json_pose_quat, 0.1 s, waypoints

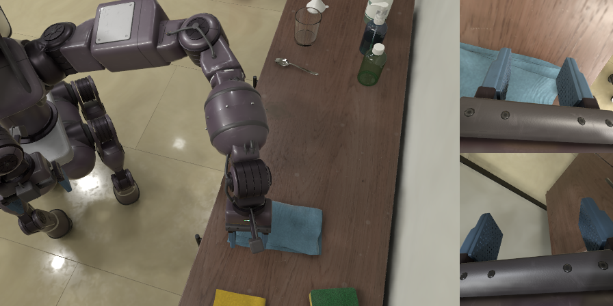R 588 75 955, 0 0 -100, 0 100 0, 94. L 855 428 852, 33 -21 -92, -53 -85 0, 56. Camera 1108 295 1691, -48 20 -85, 47 88 -5
{"right": {"position": [0.588, 0.075, 0.955], "rotation": [0.000, 0.001, 1.000, 0.001], "gripper": 0.094}, "left": {"position": [0.855, 0.428, 0.852], "rotation": [0.056, 0.943, -0.268, 0.188], "gripper": 0.056}}

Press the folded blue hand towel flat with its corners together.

{"right": {"position": [0.587, 0.075, 0.956]}, "left": {"position": [0.848, 0.429, 0.855], "rotation": [0.031, 0.965, -0.164, 0.203]}}
